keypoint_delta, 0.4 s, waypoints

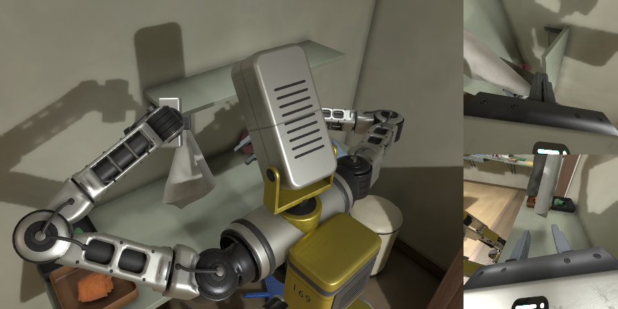R 35 697 922, -75 33 -57, -66 -34 67, 43. L -142 505 810, -4 50 87, -2 -87 50, 2. Base. Camera 917, 0 60 80, 100 0 0

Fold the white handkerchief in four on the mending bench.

R494526506495470491498496503 L500500500500504498500496502
